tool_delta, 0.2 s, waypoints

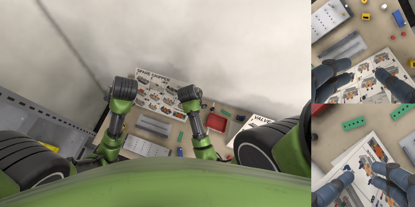R 206 760 323, 3 100 1, -79 3 -61, 23, tips 0 -21 145, 12 20 147, -12 20 147. L -139 617 282, 0 100 -1, -53 0 85, 32, tips 0 25 146, 12 -24 146, -12 -24 147. Base. Head -4 67. Camera 965, 0 92 39, 100 0 0

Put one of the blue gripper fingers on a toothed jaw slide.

R533436478501501536501t500500500i500500500m500501500 L500500500500500500501t500500500i500501500m500500500 B500500500
